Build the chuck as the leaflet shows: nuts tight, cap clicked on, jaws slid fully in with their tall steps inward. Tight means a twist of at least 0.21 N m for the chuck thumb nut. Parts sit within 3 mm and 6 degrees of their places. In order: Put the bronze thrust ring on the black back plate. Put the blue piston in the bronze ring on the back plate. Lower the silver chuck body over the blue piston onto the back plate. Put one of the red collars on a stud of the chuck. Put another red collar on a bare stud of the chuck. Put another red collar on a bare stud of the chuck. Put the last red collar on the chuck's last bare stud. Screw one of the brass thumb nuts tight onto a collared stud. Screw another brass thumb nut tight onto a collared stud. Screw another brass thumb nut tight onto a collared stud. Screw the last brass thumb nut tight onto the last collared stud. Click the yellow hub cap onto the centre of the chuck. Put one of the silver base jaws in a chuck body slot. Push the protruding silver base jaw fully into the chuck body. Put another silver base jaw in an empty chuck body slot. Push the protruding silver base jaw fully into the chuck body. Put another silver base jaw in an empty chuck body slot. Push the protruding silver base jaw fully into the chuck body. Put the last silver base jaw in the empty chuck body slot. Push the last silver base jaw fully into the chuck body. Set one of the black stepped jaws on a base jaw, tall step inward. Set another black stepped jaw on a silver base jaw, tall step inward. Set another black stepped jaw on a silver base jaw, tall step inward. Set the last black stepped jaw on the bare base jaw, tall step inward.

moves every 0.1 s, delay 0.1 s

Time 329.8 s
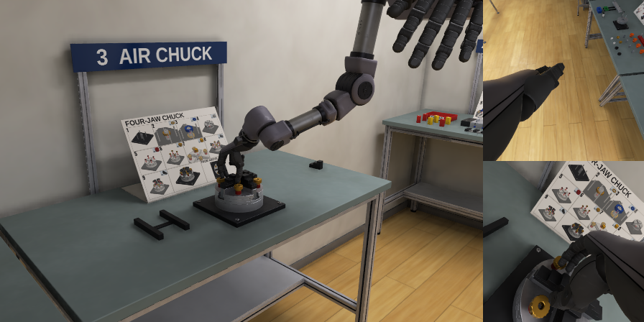C517 R496606563499600501429499570047t515516625i523578626m505576626r489541566l473538559e591538568 L566499403484587547548465580029t555396574i530357597m505346602r480356598l456380588e648505402

R531490537500515500500t500503500
R541503549500519499500t500504500i500498500
R543508552500521500500 Ll500501501
R542510552500521500500 Ll500498497
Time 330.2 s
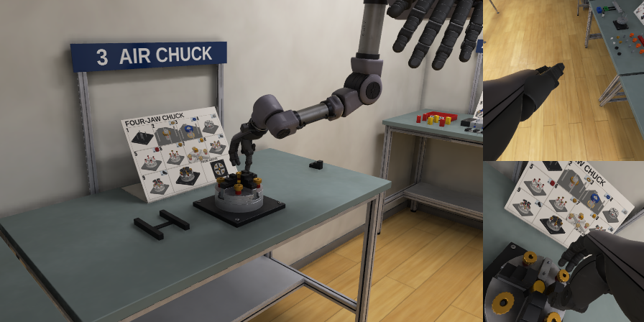C517 R507601576499600500442499581045t515517625i523577626m505576626r489541566l473538559e600539577 L566499403484587548548465580029t555396574i530357597m505346602r480356598l456380588e648505402

R543511551500520499500
R542511551500520499500
R543512552500521500500
R543512552500521500500
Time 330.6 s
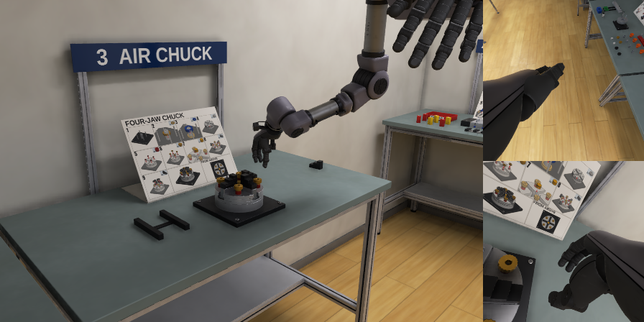C517 R524605597499600500468500595044t515518625i523576626m505576626r489541566l473538559e610536592 L566499403484587548548465580029t555396574i530357597m505346602r480356598l456380589e648505402

R543511551500520499500
R543510551500520499500
R542511551500520499500
R543511552500521499500
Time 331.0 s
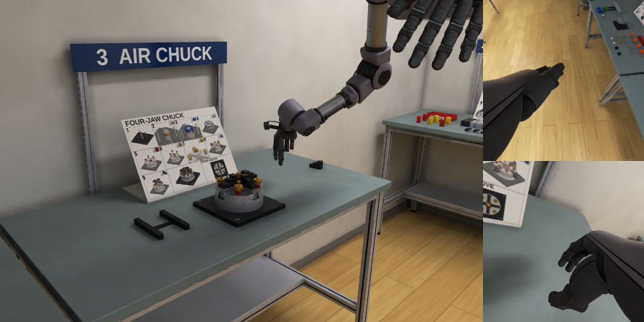C517 R542610618499600500497500600044t515518625i523576626m505576626r489541566l473538559e617529608 L566499403484586548548465580029t555396574i530357597m505346602r480356598l456380588e648505402

R543511552500521500500
R542510551500520500500
R542511551500520499500
R542510551500520499500
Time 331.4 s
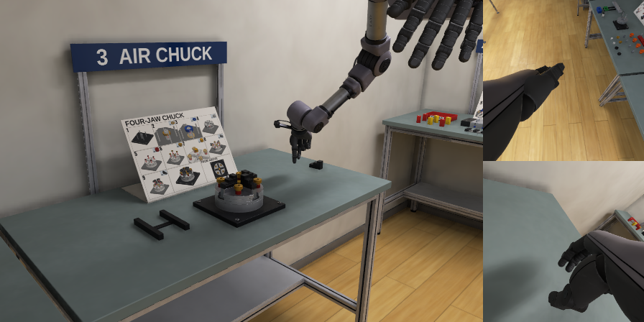C517 R559615640499600500526500597044t515518625i523576626m505576626r489541566l473538559e620519623 L566499403484587548548465580029t555396574i530357597m505346602r480356598l456380588e648505402

R543510552500520499500
R542510549500520500500
R539510547500519500500
R532507537500515499500
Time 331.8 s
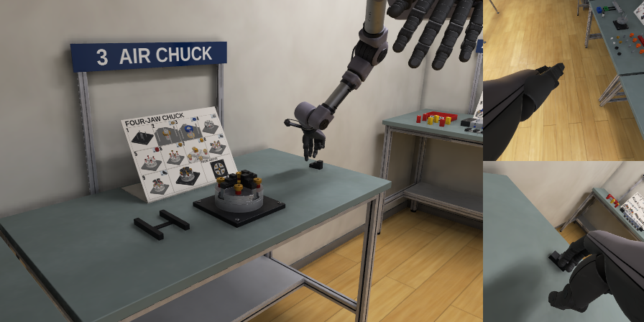C517 R577619661499600500553501585044t515518625i523576626m505576626r489541566l473538559e619511632 L566499403484587548548465580029t555396574i530357597m505346602r480356598l456380588e648505402

R522505527500511499500
R511503514 Ll500501501
R504501505500502500500 Ll500498497
hold
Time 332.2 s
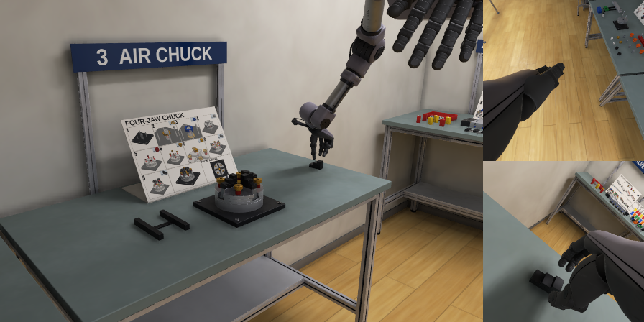C517 R586622673500600500566501575044t515518625i523576626m505576626r489541566l473538559e617510634 L566499403484587547548465580029t555396574i530357597m505346602r480356598l456380589e648505402

hold
R501509500t500502500i500497500m500498500
R501518500501499499500t500505500i499494500m500495500
R501522499m500495500
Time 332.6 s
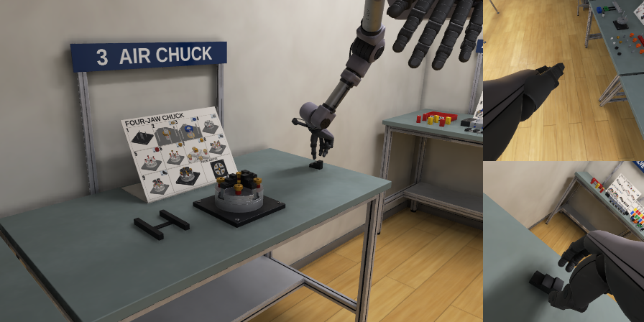C517 R587623673499600500566501575043t515518625i523576626m505576626r489541566l473538559e617510633 L566499403484587548548465580029t555396574i530357597m505346602r480356598l456380588e648505402

R500519499t500505500i499494500m500494500
R500511500t500505500i499494500m500494500
R500504500500500500500t500505500i499494500m500494500
Rt500505500i499494500m500494500
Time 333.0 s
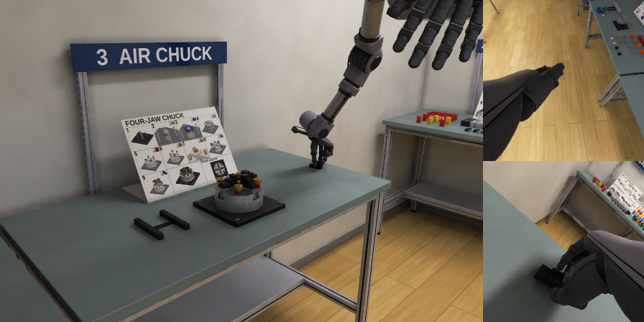C517 R587630673500600500566500575029t515524625i522568626m505568626r489541566l473538559e613518626 L566499403484587547548465580029t555396574i530357597m505346602r480356598l456380588e648505402

Rt500505500i499494500m500494500
Rt500505500i499494500m500494500
Rt500502499i500497499m500499499
Rt501517494i499491496m500493496r500500499l500500499
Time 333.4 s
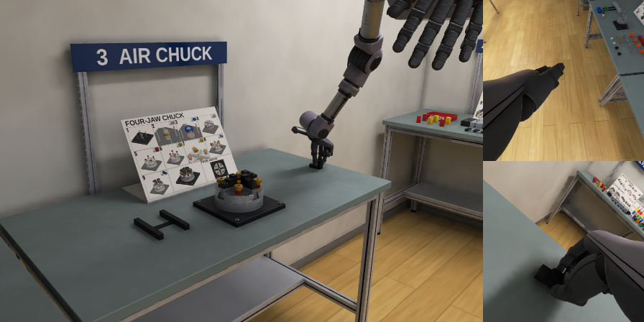C517 R587630673500600500566500575019t515528625i522562626m505562626r489541566l473538559e613518626 L566499403484587547548465580029t555396574i530357597m505346602r480356598l456380588e648505402

Rt503531487i499485494m500487493r500500497l500500497
Rt505540481i498479492m500482491
Rt505538482i498479492m500482491r500500497l500500498
Ri498478491m500481491r500500497l500500498
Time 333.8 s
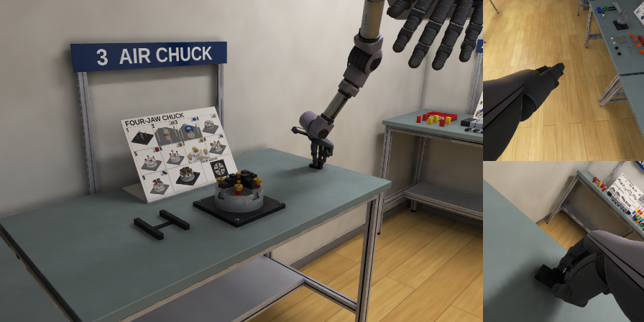C517 R587631673500600500566500575016t515531624i522561626m505562625r489541563l473538557e613518626 L566499403484587547548465580029t555396574i530357597m505346602r480356598l456380588e648505402

Rl500500498
R497494497r500500497l500500498
R492484491 Ll500501501
R482478482r500501497l500501498 Ll500498497
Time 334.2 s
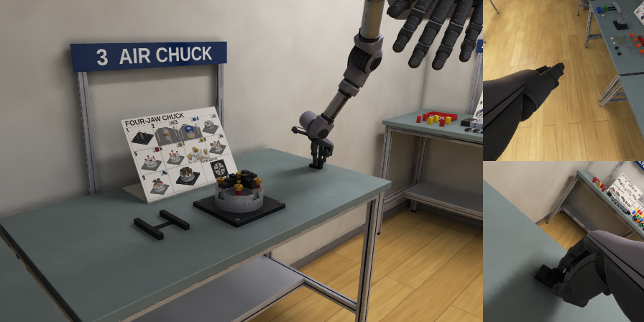C517 R587630672500600500566500575016t515531624i522561626m505561625r489541560l473538554e613518626 L566499403484587547548465580029t555396574i530357597m505346602r480356598l456380588e648505402

R471478470500501500500
R461482460
R457484456499501500500r500501499l500501499
R457486456500502500500
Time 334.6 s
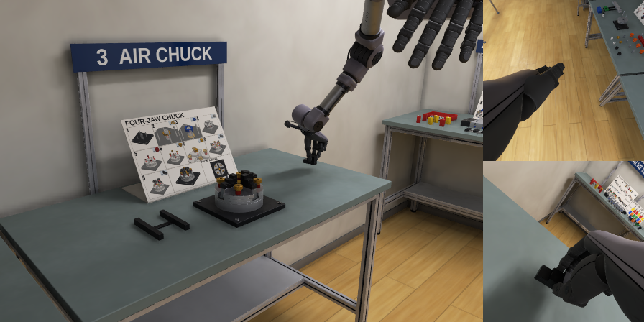C517 R576621661500600501566499575016t515531624i522561626m505561625r488542557l473539552e614514630 L566499403484587547548465580029t555396574i530357597m505346602r480356598l456380589e648505402

R455486453
R456486453
R457486455499501500500
R456486454499502500500
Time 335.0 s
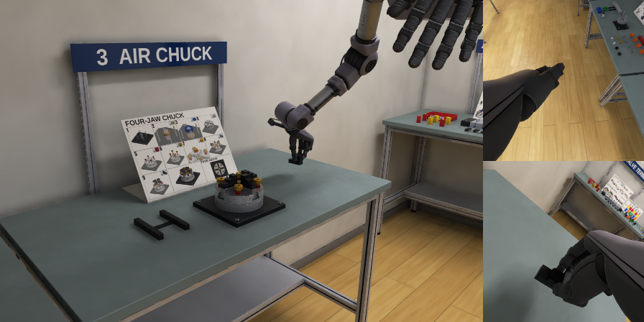C517 R559616642500600501568499574016t515531624i522561626m505561625r488542556l472539552e608521624 L566499403484587547548465580029t555396574i530357597m505346602r480356598l456380588e648505402

R456486454
R457486454500501500500
R456486454500501500500
R457487455500502500500
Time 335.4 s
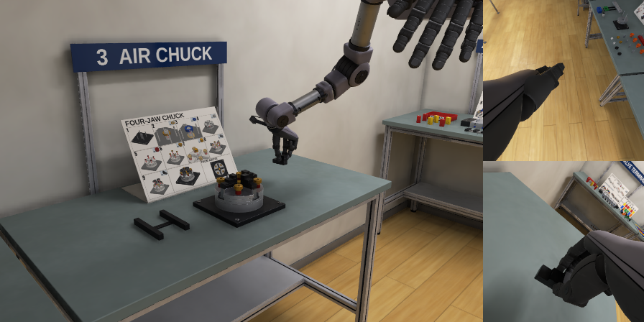C517 R541610623500600500569500572016t515531624i522561626m505561625r488542556l472539552e597529611 L566499403484587547548465580029t555396574i530357597m505346602r480356598l456380588e648505402

R457486455
R456485453
R456486454500501500500
R458487456500502500500
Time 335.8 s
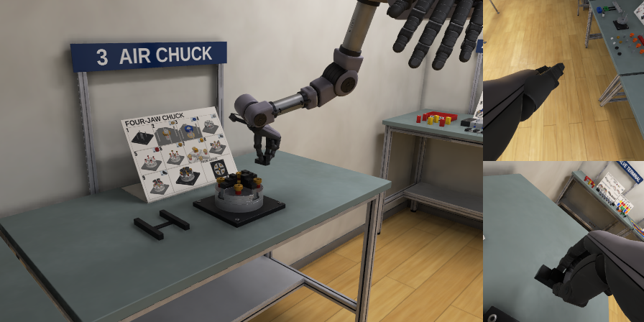C517 R521603602501600500570500571016t515531624i522561626m505561625r488542556l472539552e579534588 L566499403484587547548465580029t555396574i530357597m505346602r480356598l456380588e648505402

R457486455t507538482r500501499l500501499
R457490454500501501500
R460497457501501501500 Ll500501501
R468508466 Ll500498497
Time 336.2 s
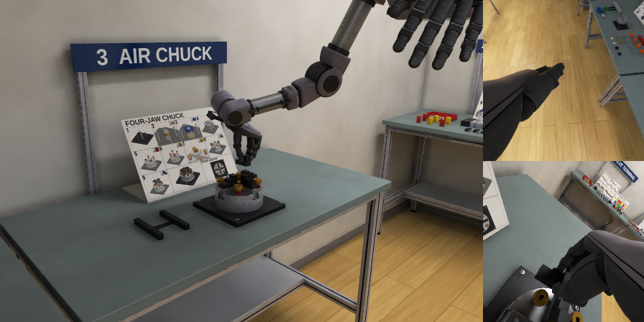C517 R504599583500600500572500569016t516531624i522561626m505561625r488543556l472540551e561529569 L566499403484587547548465580029t555396574i530357597m505346602r480356598l456380588e648505402

R481518480500501500500
R493519493
R499510499
hold
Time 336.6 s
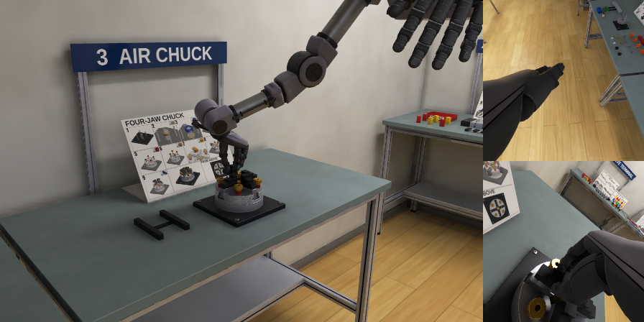C517 R497605576501600500573499569016t516530624i522561626m505561625r488543555l472540551e551523561 L566499403484587547548465580029t555396574i530357597m505346602r480356598l456380589e648505402

hold
R500500501
hold
hold
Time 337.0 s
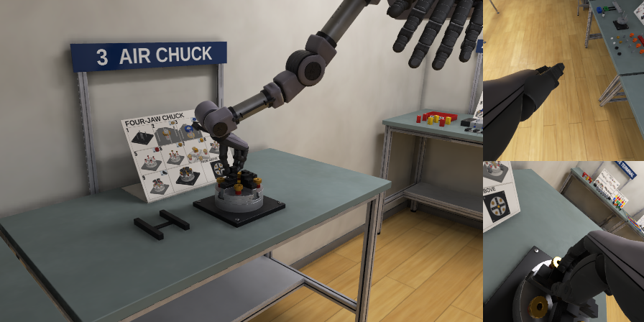C517 R497606576500600500573499569016t516530624i522561626m505561625r488543555l472540551e551523561 L566499403484587547548465580029t555396574i530357597m505346602r480356598l456380588e648505402

R500501500501498501500
R501504500502496502500t504538481i498478490m500483491
R502508499502496502500
R501509499
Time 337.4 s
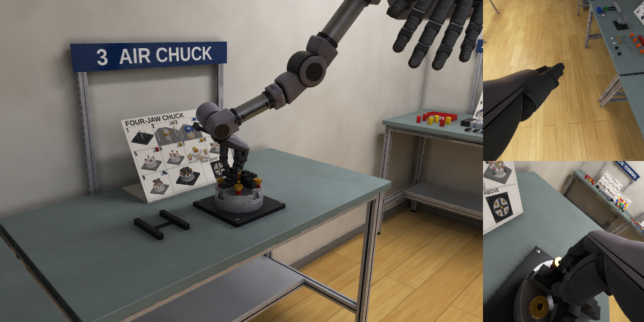C517 R497607576499600502570499571015t516530624i522561626m505561625r488543555l472540551e552523561 L566499403484587547548465580029t555396574i530357597m505346602r480356598l456380588e648505402

R500505500
R499501500
hold
hold
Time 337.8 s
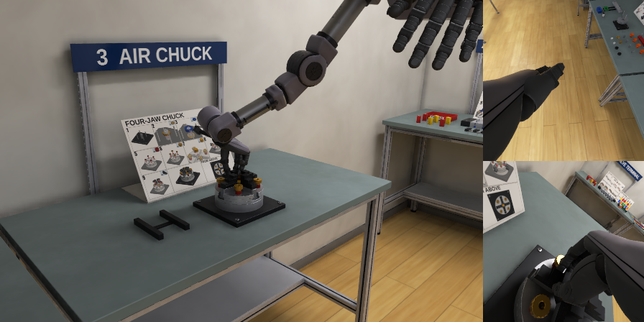C517 R497609576498600502570499572015t515531624i522561626m505561625r488543555l472540551e551523560 L566499403484587547548465580029t555396574i530357597m505346602r480356598l456380588e648505402

R499500500t503529488i499483493m500487493
Rt501510497i500494498m500495498
Rt500499500i500501500m500500501
R500500500m500501500
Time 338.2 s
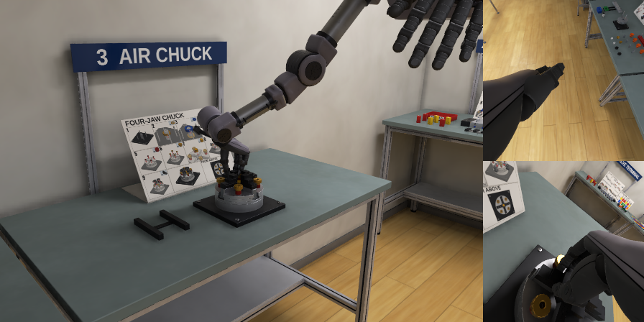C517 R497609576498600502570499572018t515529624i522562626m505562625r488543555l472540551e551522560 L566499403484587547548465580029t555396574i530357597m505346602r480356598l456380588e648505402

Ll500501501
Rt500500499i500501500m500501499 Ll500498497
Rt500498500i500503500m500502500
Rt500495500i501507500m500507500r500499503l500499502
Rt500492500i501509499m500509500r500497506l501498505
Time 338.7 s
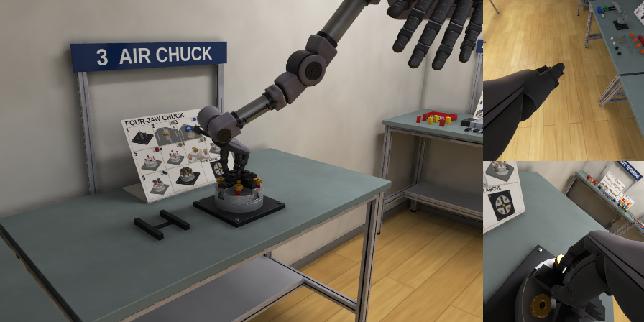C517 R497609576498600502570500572025t515526624i522566626m505566625r488543556l472540551e551523560 L566499403484587547548465580029t555396574i530357597m505346602r480356598l456380589e648505402

Rt500491500i501510499m500510500r500497506l501497506
Rt500491500i501510500m500510500r500498506l500499505
Rt500489500i501510500m500511500r500500505l500500504
Rt500484500i501515500m500511500
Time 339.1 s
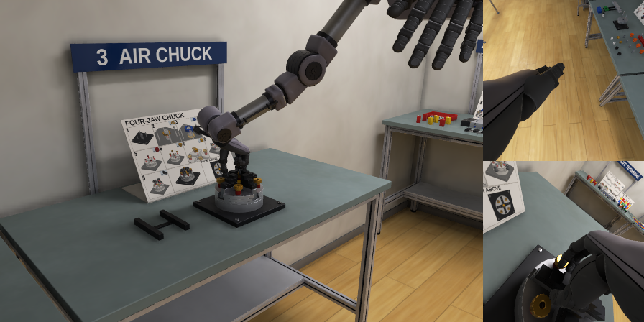C517 R497609576498600502570500572040t515520624i523574625m505577625r489540563l473538557e551523560 L566499403484587547548465580029t555396574i530357597m505346602r480356598l456380588e648505402

Rt500477500i502521500m500511500r500500502
Rt500471499i503526499m500514500
Rt500468498i501515499m500517500
Rt501467497i500502501m500514500
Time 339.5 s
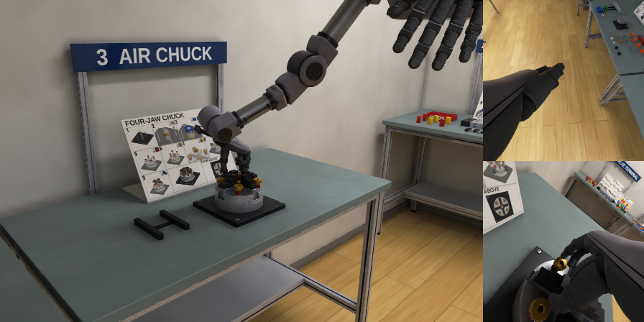C517 R498609577499600503570499571066t514514624i525597624m505591625r489540566l473538559e552523560 L566500403484587548548465580029t555396574i530357597m505346602r480356598l456380588e648505402

Rt502467495i500496501m500503500
Rt502465493i499495501m500497500
Rt503462491i500497500m500495500
R496500493t503461491
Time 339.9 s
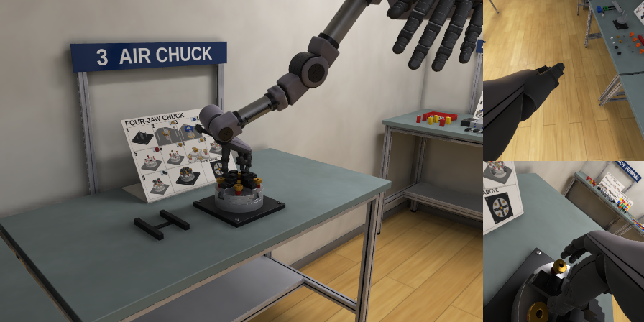C517 R498608578499600503570499572070t513510625i525595625m505596625r489540566l473538559e553524561 L566500403484586548548465580029t555396574i530357597m505346602r480356598l456380588e648505402

R499491495499499500500t504460490
R505482498499497500500t504461489
R523478512501493499500t500502500
R540479524501488499500t498519505 Ll500501501
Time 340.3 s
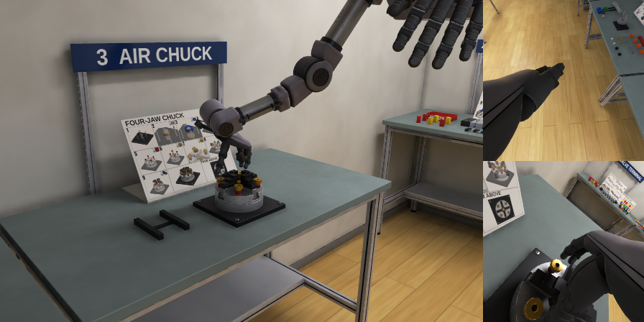C517 R499603577498600502567500574096t518474617i525594625m505595625r489540566l473538559e557527563 L566499403484587547548465580029t555396574i530357597m505346602r480356598l456380588e648505402

R549479524501485500500t498522506 Ll500498497
R553479520500484500500t499513503
R557480512500483499500t499504501
R559481503501483499500t499502499
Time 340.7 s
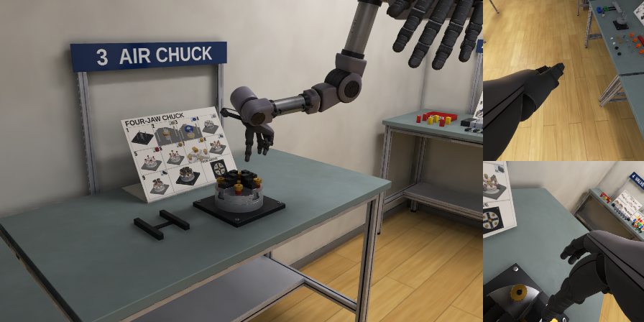C517 R519595586497600501550500586082t515497626i525594625m505595625r489540566l473538559e583537576 L566499403484587548548465580029t555396574i530357597m505346602r480356598l456380589e648505402

R556482493501484500500t500502499
R552484488500486500500t500502500
R541487488500488499500
R530490491500491499500
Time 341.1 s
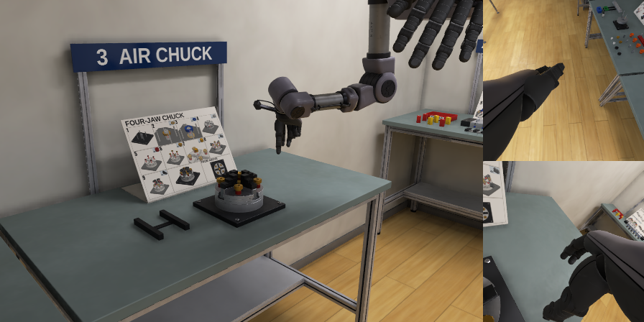C517 R541588583497600501531500595080t515499624i525594625m505595625r489540566l473538559e611538577 L566499403484587548548465580029t555396574i530357597m505346602r480356598l456380588e648505402

R516494495
R507498499
hold
hold
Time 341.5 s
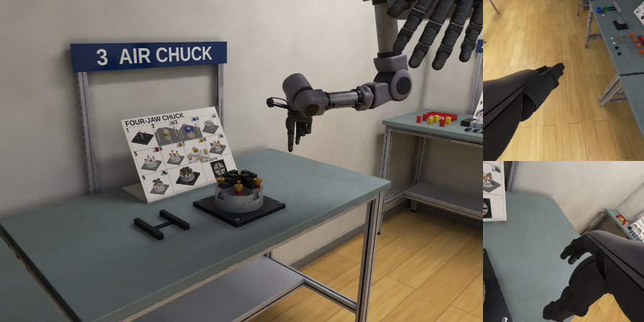C517 R547586581498600501525500597080t515499624i525594625m505595625r489540566l473538559e621536574 L566499403484587547548465580029t555396574i530357597m505346602r480356598l456380588e648505402

R500500500
hold
hold
hold
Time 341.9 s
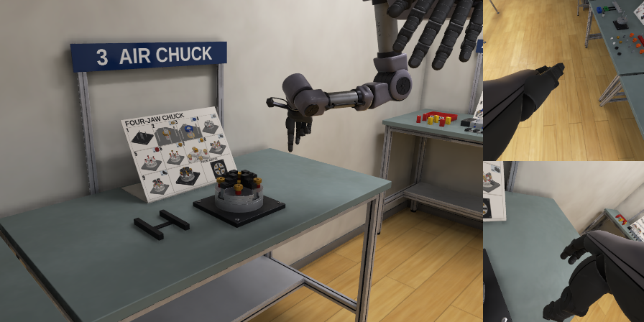C517 R547586581498600501525500597080t515499624i525594625m505595625r489540566l473538559e621536574 L566499403484587547548465580029t555396574i530357597m505346602r480356598l456380588e648505402

hold
hold
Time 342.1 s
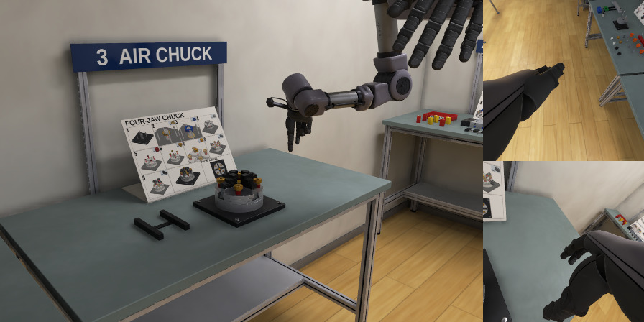C517 R547586581498600501525500597080t515499624i525594625m505595625r489540566l473538559e621536574 L566499403484587547548465580029t555396574i530357597m505346602r480356598l456380588e648505402

Ll500501501
Ll500498497
hold
hold
hold
hold
hold
hold
hold
hold
hold
hold
hold
hold
hold
hold
hold
hold
hold
hold
hold
hold
Ll500501501
Ll500498497
hold
hold
hold
hold
hold
hold
hold
hold
hold
hold
hold
hold
hold
hold
hold
hold
hold
hold
Ll500501501
Ll500498497
hold
hold
hold
hold
hold
hold
hold
hold
hold
hold
hold
hold
hold
hold
hold
hold
hold
hold
Ll500501501
Ll500498497
hold
hold
hold
hold
hold
hold
hold
hold
hold
hold
hold
hold
hold
hold
hold
hold
hold
hold
Ll500501501
Ll500498497
hold
hold
hold
hold
hold
hold
hold
hold
hold
hold
hold
hold
hold
hold
hold
hold
hold
hold
Ll500501501
Ll500498497
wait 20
Ll500501501
Ll500498497
hold
hold
hold
hold
hold
hold
hold
hold
hold
hold
hold
hold
hold
hold
hold
hold
hold
Ll500501501
done
